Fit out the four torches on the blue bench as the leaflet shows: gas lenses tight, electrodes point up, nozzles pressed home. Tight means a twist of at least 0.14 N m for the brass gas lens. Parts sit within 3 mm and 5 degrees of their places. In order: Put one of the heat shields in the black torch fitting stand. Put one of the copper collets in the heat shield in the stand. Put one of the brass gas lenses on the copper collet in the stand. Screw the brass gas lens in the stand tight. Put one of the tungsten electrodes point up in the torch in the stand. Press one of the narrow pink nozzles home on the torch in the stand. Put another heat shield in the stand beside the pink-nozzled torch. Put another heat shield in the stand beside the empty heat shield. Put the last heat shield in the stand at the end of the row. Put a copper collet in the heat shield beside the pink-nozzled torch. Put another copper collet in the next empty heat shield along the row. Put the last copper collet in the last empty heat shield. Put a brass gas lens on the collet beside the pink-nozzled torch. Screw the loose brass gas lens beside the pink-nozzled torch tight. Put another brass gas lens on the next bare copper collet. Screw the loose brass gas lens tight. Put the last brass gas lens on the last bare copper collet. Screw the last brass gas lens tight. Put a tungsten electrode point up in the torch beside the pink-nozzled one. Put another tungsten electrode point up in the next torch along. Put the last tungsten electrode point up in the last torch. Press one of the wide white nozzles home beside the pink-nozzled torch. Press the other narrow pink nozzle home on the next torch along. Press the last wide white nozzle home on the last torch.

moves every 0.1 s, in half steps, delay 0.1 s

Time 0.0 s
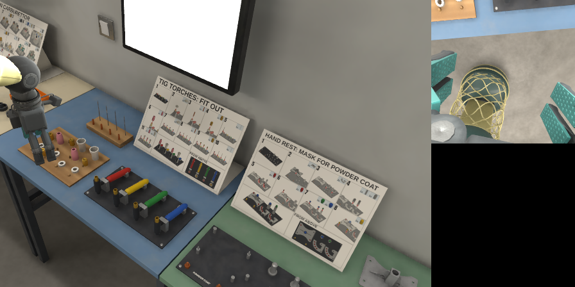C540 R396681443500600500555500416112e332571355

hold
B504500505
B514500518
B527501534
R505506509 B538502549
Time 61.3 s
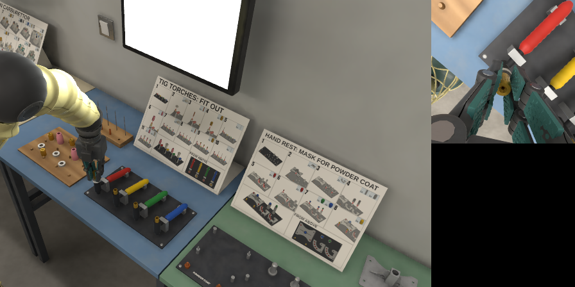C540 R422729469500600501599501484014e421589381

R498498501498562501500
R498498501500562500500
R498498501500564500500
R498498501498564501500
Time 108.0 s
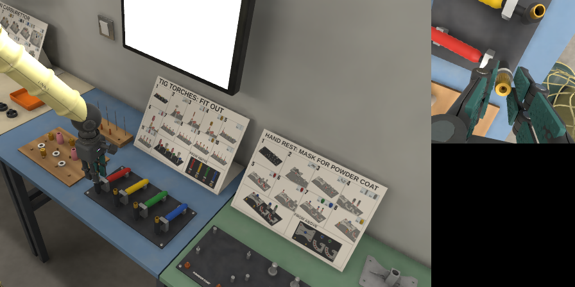C540 R422729469501600501455501411023e355578432

Re535488469
Re552486456
Re555488453
Re553490454
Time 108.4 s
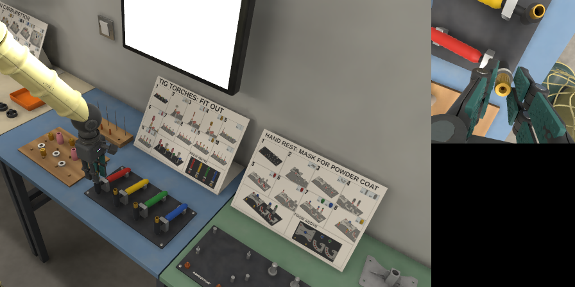C540 R422729469501600500454501411023e362577426

Re554492456
Re553494458
Re553498458
Re553500458
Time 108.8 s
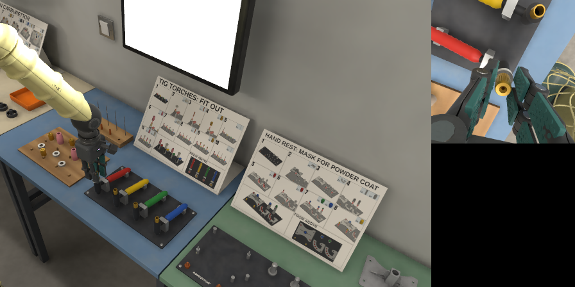C540 R422729469501600500455501411023e373575416

Re554502458
Re554504458
Re554508458
Re556510457
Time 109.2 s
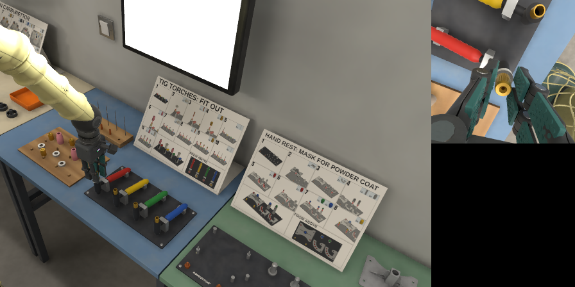C540 R422729469501600500455501411023e385575407

Re550510463
hold
hold
hold
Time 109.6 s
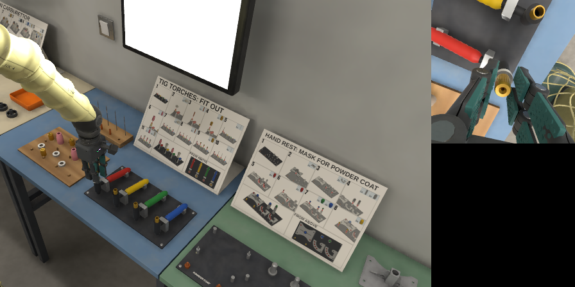C540 R422729469501600501455501411023e394577400

R498500501500490500500
R500500500500466500500
R500500500500448500500
R499500498500440500500
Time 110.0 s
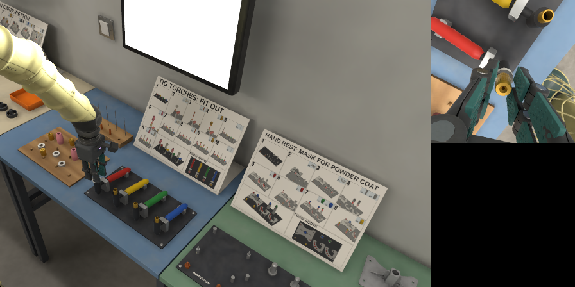C540 R422729469501600501470501405023e397577399

R498500501500438500500
R500500500499440498500
R500500500499440498500
R498498501500440500500
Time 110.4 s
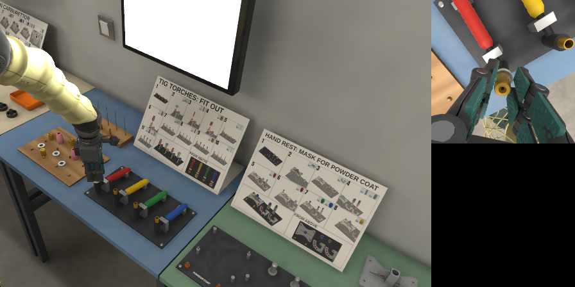C540 R422729469501600501516501401023e405580392

R498498501498440501500
R500500500498440501500
R500500500499440498500
R500500500499440498500
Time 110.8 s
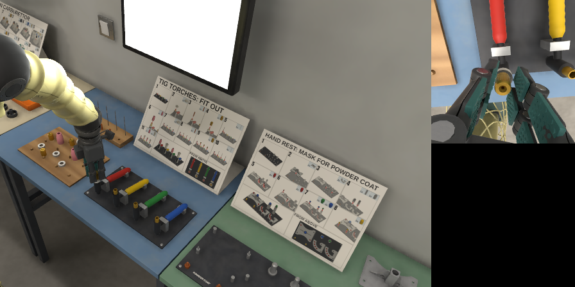C540 R422729469501600500559500419023e415585386

R498500501500440500500
R500500500500440500500
R500500500500440500500
R498500501500440500500
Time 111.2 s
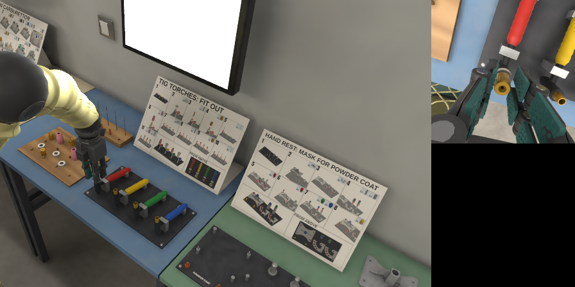C540 R422729469501600501589499454023e423590380

R498500501500440500500
R500500500499440498500
R500500500499440498500
R498500501498438501500
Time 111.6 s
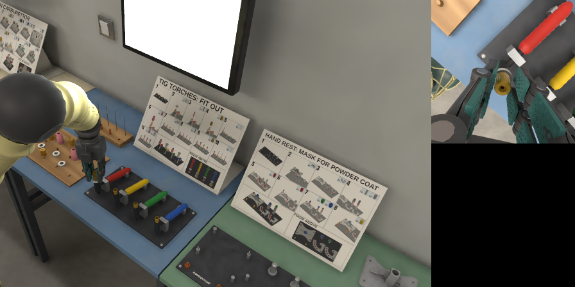C540 R422729469501600501600499499023e431596375

R498500501498440501500
R500500500500440500500
R500500500500438500500
R498500501500440500500
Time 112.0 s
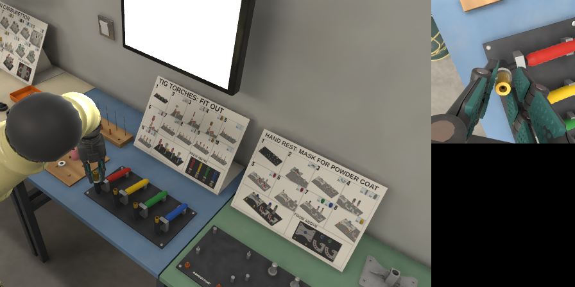C540 R422729469501600501590499544023e438603372

R501500502499440498500
R500500500499440498500
R498498501500440500500
R498498501500450500500
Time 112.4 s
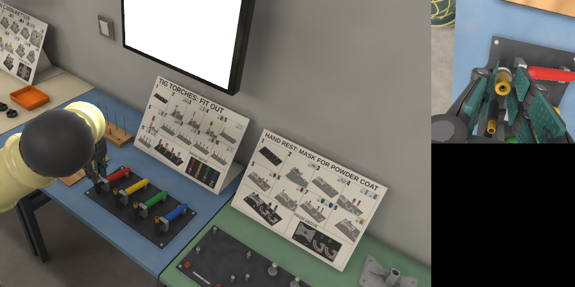C540 R422729469501600501560499580023e443609369

R500500500500474500500
R498500501500492500500
hold
hold
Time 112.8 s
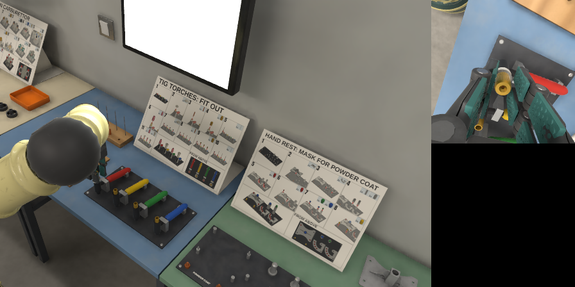C540 R422729469501600501545499589023e446612367

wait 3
R497500499500500500477
hold
R500500500
hold
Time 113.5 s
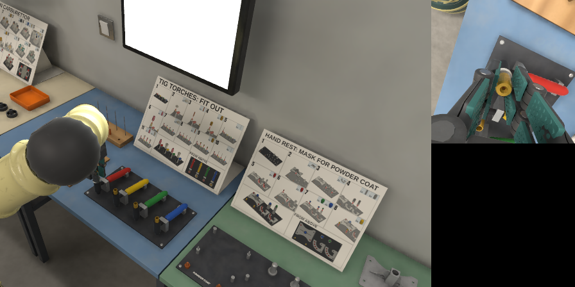C540 R422729469501600501545499589015e446612367

hold
hold
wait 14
R498500501500506500500
R498500501500518500500
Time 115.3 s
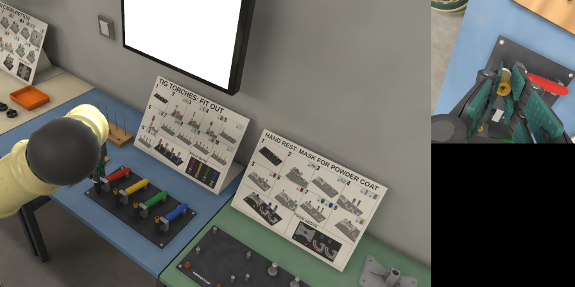C540 R422729469501600501546499589014e446612367

R498500501500526500500
R498500501500530500500
R500500500500530500500
R500500500500530500500
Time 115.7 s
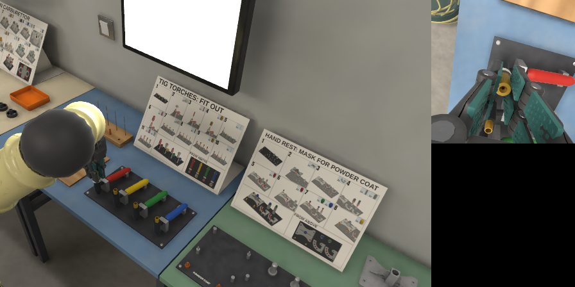C540 R422729469501600501562499578014e443609369

R500500500500530500500
R498498501500530500500
R498498501500530500500
R498498501500530500500
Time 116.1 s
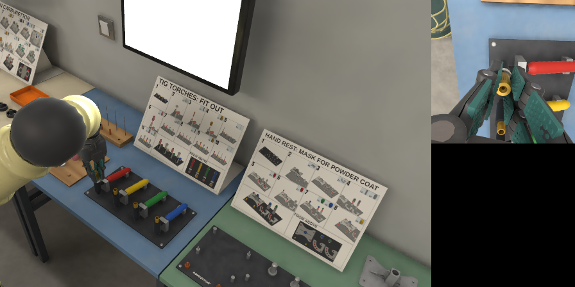C540 R422729469501600500579499562014e440605371

R498498501500530500500
R500498500500530500500
R500498500502530499500
R500498500502530499500
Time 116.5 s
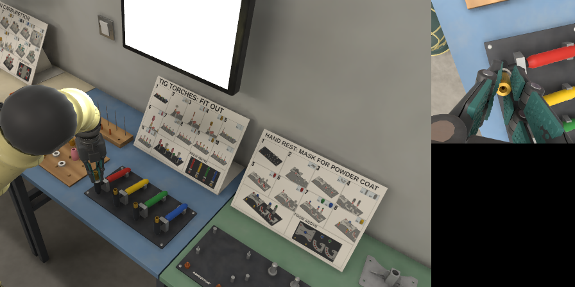C540 R422729469501600500591499542014e436601373

R499498503502530499500
R499498503502530499500
R499498503502530499500
R500498500502530499500
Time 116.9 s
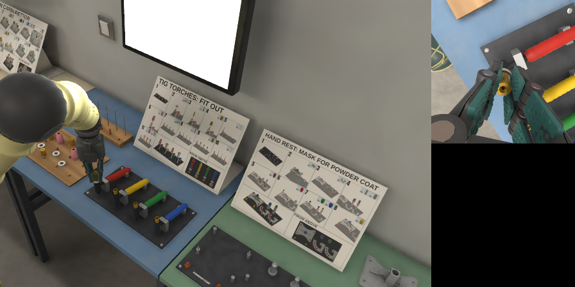C540 R422729469501600500598499520014e431597376

R500498500502526499500
R500498500502514499500
hold
hold
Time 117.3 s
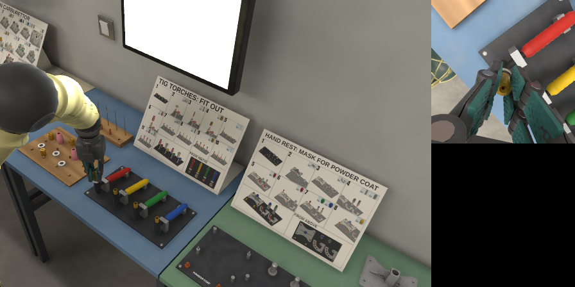C540 R422729469501600500600499505014e428594378

R500498500502510499500
R498498501502536499500
R498498501502556499500
R498500501502564499500
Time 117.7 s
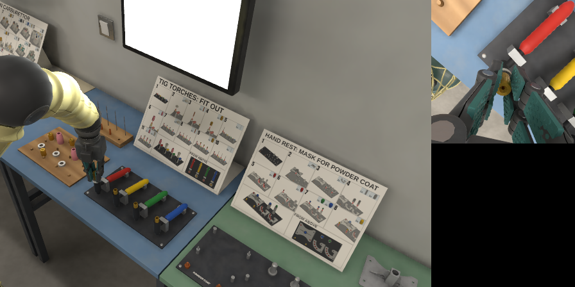C540 R422729469501600500599499487014e425591380

R500500500502566499500
R500498500502566499500
R498498501502566499500
R499498503502566499500
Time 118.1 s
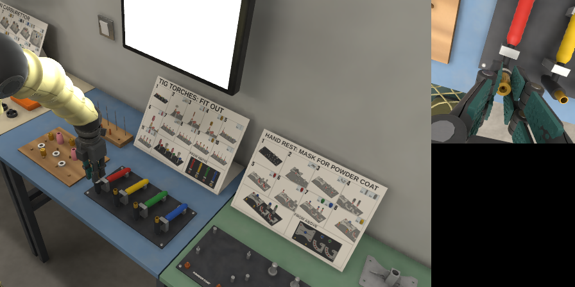C540 R422729469501600500580500440014e414584387

R499498503502566499500
R499498503502568499500
R498498501502566499500
R498498501502566499500
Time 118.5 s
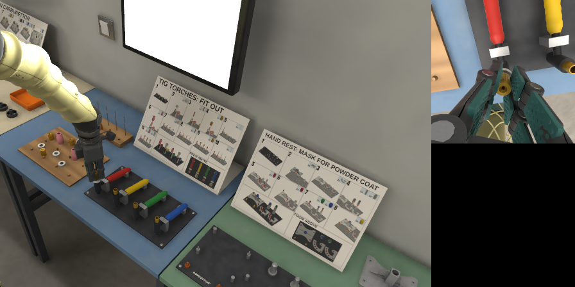C540 R422729469501600500541500409014e402579395

R498498501502566499500
R498498501502568499500
R498498501502566499500
R498498501502558499500
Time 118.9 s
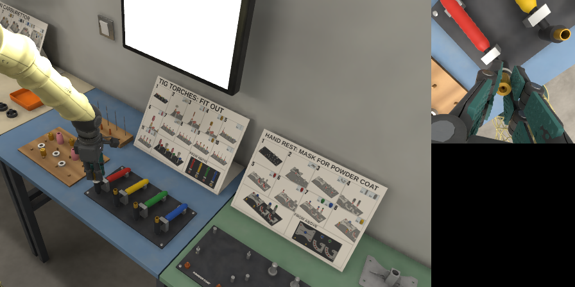C540 R422729469501600500491500400014e390576404

R498498501500532500500
hold
hold
R500500500500500500514
